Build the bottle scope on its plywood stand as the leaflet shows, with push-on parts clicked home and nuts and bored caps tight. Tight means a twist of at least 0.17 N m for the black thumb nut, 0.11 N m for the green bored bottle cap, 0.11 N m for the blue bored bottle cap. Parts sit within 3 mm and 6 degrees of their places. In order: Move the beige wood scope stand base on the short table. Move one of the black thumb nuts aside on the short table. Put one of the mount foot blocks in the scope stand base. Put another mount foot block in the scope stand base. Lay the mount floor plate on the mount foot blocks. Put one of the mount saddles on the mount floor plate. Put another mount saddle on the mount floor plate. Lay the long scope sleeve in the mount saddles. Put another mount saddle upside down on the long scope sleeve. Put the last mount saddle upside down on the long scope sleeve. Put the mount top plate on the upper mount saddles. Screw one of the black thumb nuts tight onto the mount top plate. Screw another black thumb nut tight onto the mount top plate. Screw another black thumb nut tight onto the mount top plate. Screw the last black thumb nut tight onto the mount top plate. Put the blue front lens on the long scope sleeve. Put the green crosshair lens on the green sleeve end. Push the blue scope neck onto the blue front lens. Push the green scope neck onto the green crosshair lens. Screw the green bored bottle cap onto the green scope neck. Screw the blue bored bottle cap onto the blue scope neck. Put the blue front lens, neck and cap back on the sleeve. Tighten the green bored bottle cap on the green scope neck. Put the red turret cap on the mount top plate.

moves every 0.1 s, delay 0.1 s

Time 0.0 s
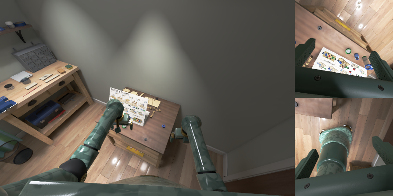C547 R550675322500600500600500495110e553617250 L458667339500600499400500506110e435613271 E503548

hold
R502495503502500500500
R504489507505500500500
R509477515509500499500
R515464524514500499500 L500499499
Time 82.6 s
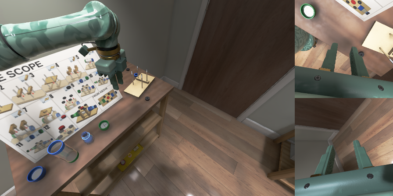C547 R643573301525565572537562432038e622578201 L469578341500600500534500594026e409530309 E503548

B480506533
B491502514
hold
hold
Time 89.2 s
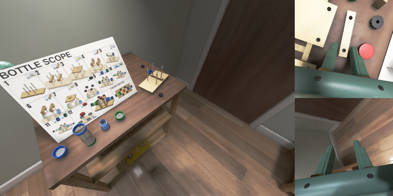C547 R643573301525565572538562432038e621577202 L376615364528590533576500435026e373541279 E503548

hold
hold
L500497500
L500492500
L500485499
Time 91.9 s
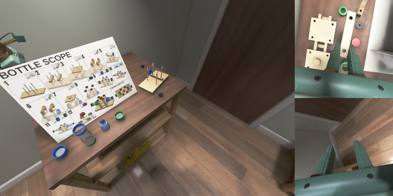C547 R643573301525565572538562432038e621577202 L375576362521593529560511421015e371526274 E503548

L498445495499515511500
L497448495499518513500
L496453494498521514500e515476508
L496457493498524516500e515475508
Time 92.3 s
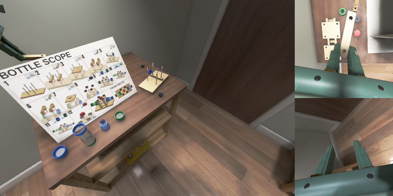C547 R643573301525564572537563432038e621577202 L374555361513596525540518410015e375519277 E503548

L496459493498526518500
L495459494498527518500
L495461494498525516500
L496467494498521514500
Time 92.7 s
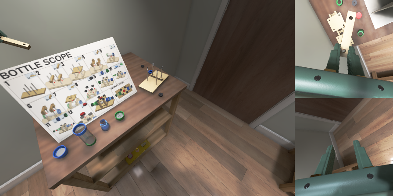C547 R643573301525565572537562432038e621578202 L371535358496598520493520402015e382508280 E503548

L497476496498515511500
L498485498499509507500
L499493499499505503500
hold
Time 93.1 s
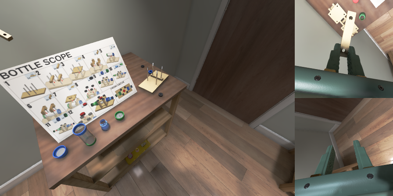C547 R643573301525565572537562432038e621578202 L370526357487597520472516405015e384505281 E503548

L500499500500500500500
hold
B500500499
L500500499 B503502492
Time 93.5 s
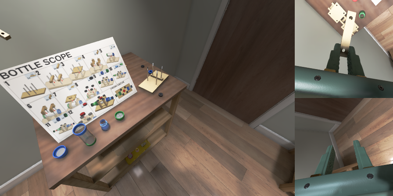C547 R643573301525565572537562432038e621578202 L370526357486597520470515406015e385505281 E503548

B509505478
B515508463
B519511452
B521512447
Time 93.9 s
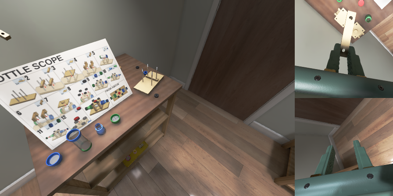C547 R643573301525565572538562432038e621578200 L370526357486597520470515406015e386505285 E503548

B521512445
B519511451
B516509460
B511506474
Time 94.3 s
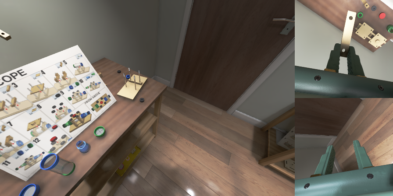C547 R643573301524565572538562432038e621578201 L370526357486597520470515406015e385505283 E503548

hold
hold
hold
hold
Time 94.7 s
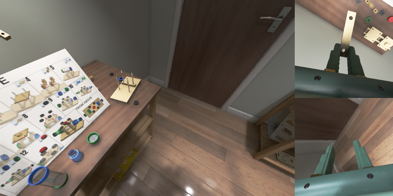C547 R643573301525564572537563432038e621578202 L370526357486597520471515406015e385505281 E503548

hold
hold
Le502493497
Le503489495
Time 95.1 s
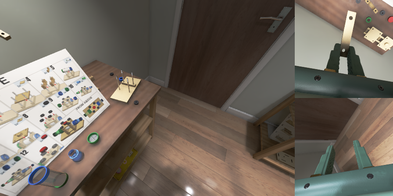C547 R643573301525565572537563432038e621578202 L370526357486597520470515406015e385505281 E503548

Le503489495
Le504490496
hold
hold
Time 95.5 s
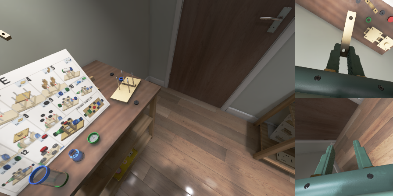C547 R643573301525565572537563432038e621578202 L370526357486597520471515406015e386501279 E503548

hold
L506499500499504501500
L514499501498509503500
L527499502497517505500e499505503
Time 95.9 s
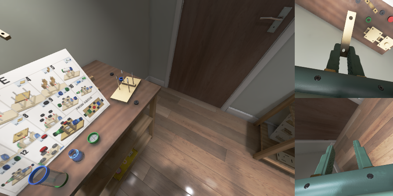C547 R643573301525564572538563432038e621578202 L371526357486597520468515406015e387500279 E503548

L537499503496524507500e500508508
L543499504494528508500e507504510
L547498504493530509500
L548498504494531509500
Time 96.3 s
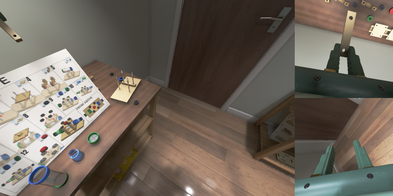C547 R643573301525565572538562431038e621578202 L388526358482597518434502425015e389501283 E503548

L545499504494531509500
L541499504492531509500
L537499503491530509500
L536500503492530508500
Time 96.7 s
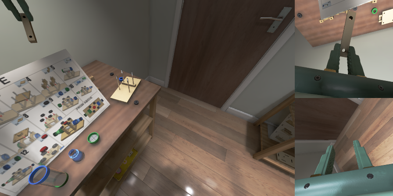C547 R643573301525565572537562431038e621578202 L408525360477596518408484465015e397500289 E503548

L535499503492531508500
L535499503491531509500
L536499503491530509500
L535500503491530508500
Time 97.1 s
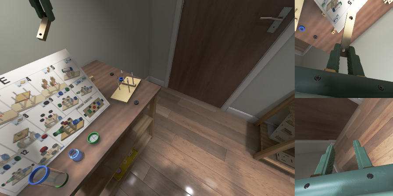C547 R643573301525565572538562431038e621578202 L421525362473595517404472507015e404499293 E503548

L534501503490530508500
L533505503490530509500e526500510
L532511503490530509500e523502509
L532524503489530508500e520507511
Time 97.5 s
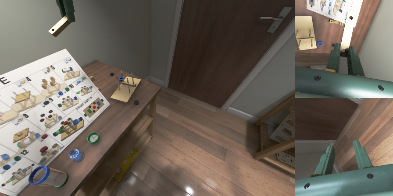C547 R643573301525565572537562431038e621578202 L437526363469594516423465553015e416499298 E503548

L533538503488529507500
L532548503487529507500
L530551503487529507500
L530552503488530508500
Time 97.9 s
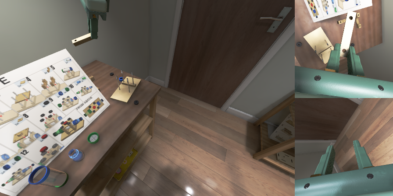C547 R643573301525565572537562431038e621578202 L452544365464592513464473590015e425510306 E503548

L530553503488530508500
L529552503487529507500
L528551503488528507500
L524544502490525506500
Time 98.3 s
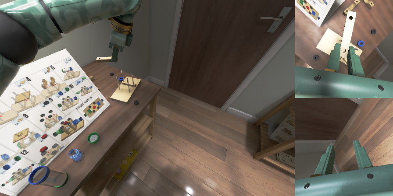C547 R643573301525565572537562431038e621578202 L464565366460591512504489599015e433523311 E503548

L518536501493519505500
L510526501496510502500
L503518500
L500509500
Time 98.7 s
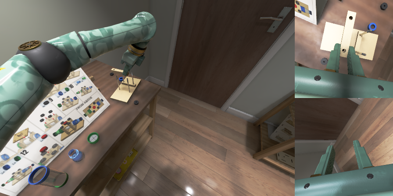C547 R643573301525565572537562431038e621578202 L472582367457589513533502594015e441537313 E503548

L499503500501500500500
hold
L500499499
L500499499
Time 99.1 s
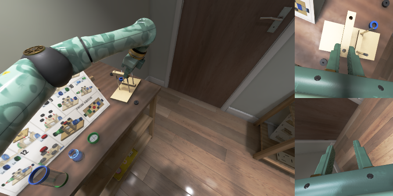C547 R643573301525565572537562432038e621578202 L472584367457589513533502594015e440538313 E503548

L500502499500501499500
L500505500501501498500e495508500
L499506500e496509500
L500506500
L500506499
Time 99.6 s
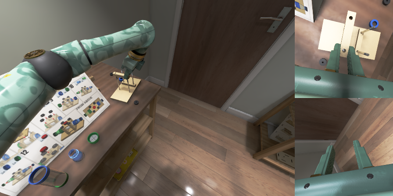C547 R643573301525565572538562432038e621578202 L472587367459590515534500594015e439541313 E503548

L500505499
hold
hold
hold
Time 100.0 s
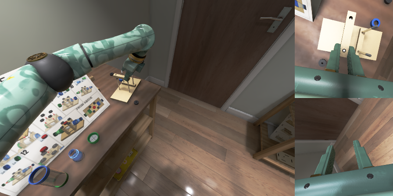C547 R643573301525565572537563432038e621578202 L472588367459590515534500594015e439542313 E503548

L500506500
L500515500
L500522500
L500526500
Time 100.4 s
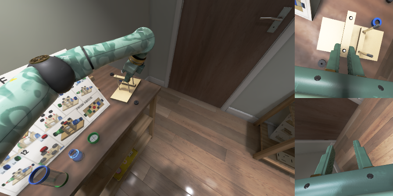C547 R643573301525565572537563432038e621578202 L472592367459590514534500594015e439544313 E503548

L499528499
L499527499
L500525500
L500521500
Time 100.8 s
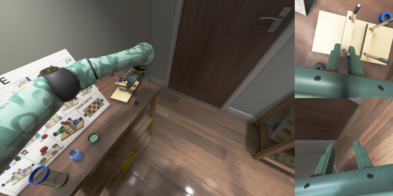C547 R643573301525565572537562432038e621578202 L472605367459590514534501594015e440553312 E503548

L500515499
L500509499500501500514
L500504500500500500511
hold
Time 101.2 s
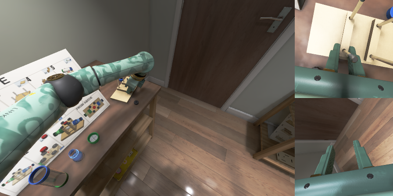C547 R643573301525565572538562432038e621578202 L472611367459590514534501594029e441556311 E503548

hold
L500499499
hold
hold
L503492499
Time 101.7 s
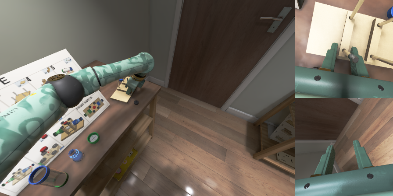C547 R643573301525565572537563432038e621578202 L472611367459590514534500594026e441556311 E503548

L507484498
L513474498502502499500
L518465500505503497500
L523457508512506492500
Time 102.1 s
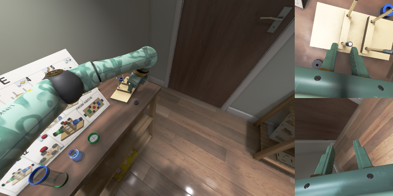C547 R643573301525565572537563432038e621578202 L477603367460590517536498593026e442552312 E503548

L528451515518510489500
L531449517522513487500
L532448518525514485500
L530449517523513486500
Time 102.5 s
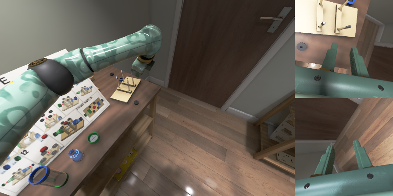C547 R643573301525565572537563432038e621578202 L489582373481586547546466582026e438545313 E503548

L527453515519511488500
L521464511514508491500
L512477507509505495500
L505489503505502498500
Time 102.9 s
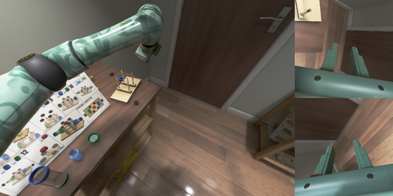C547 R643573301525565572537563432038e621578202 L500564379502573569549440563026e435542313 E503548

hold
hold
L500500500
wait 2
B500500510
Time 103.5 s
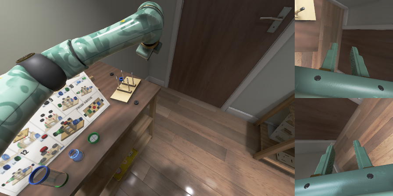C547 R643573301525565572537563432038e621578202 L501562379503571571549437561026e435542313 E503548

B500501527
L498500500500500499500 B500501544
B499502554
B499502559
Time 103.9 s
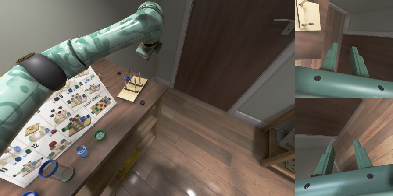C547 R643573301524565572538563432038e621578202 L501562379503571571549437561026e434542313 E503548

B500501556
B500501545
B500501529
B500500512
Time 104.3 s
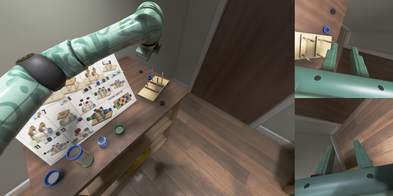C547 R643573301525565572537562431038e621578202 L501563379504571570549437561026e434542313 E503548

hold
hold
hold
L494493499500499499500
